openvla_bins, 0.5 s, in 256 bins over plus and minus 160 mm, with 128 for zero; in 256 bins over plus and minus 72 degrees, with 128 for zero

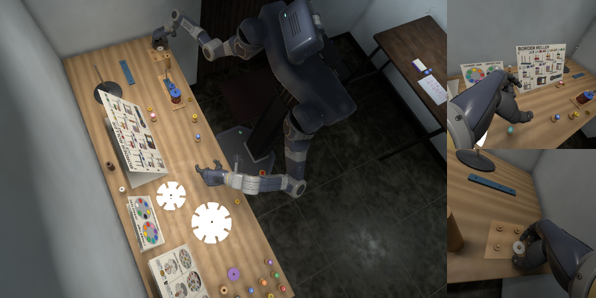R -384 -609 1654, -13 50 85, -99 1 -16, 26, tips 15 18 124, 15 73 125, 6 44 74, -9 40 66, -22 39 59. L -73 65 1166, -32 -40 86, 94 -26 23, 43, tips 15 -7 124, 16 -86 125, 6 -43 74, -10 -40 66, -21 -39 59. Base. Camera 1393, 13 -35 -93

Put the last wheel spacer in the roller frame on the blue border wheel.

129 128 128 128 128 128 51 128 130 128 128 120 128 128 128 128 128 128 128 128 128 128 128 128 128 128 128 128 114 128 128 128 128 128 128 128 128 128 128 128 128 128 128 128 128 128 128
